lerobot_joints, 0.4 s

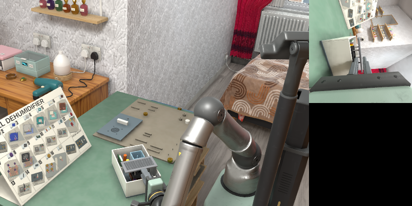R joints -63 38 15 109 -72 112 62, 333 327 101, 75 -66 0, 0 0 100, 13. Torso joints 291. Base. Camera -121 1188 921, 39 -79 -47, -88 -47 5
{"j1.pos": -63.1, "j2.pos": 38.2, "j3.pos": 15.3, "j4.pos": 109.5, "j5.pos": -71.9, "j6.pos": 111.5, "j7.pos": 62.4, "grip.pos": 12, "t1.pos": 290.6, "forward.pos": 0.0, "left.pos": 0.0, "turn_left.pos": 0.0}

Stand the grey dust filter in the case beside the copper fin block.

{"j1.pos": -65.6, "j2.pos": 36.6, "j3.pos": 8.7, "j4.pos": 111.3, "j5.pos": -72.1, "j6.pos": 106.5, "j7.pos": 61.5, "grip.pos": 12, "t1.pos": 291.1, "forward.pos": 0.0, "left.pos": 0.0, "turn_left.pos": 0.0}
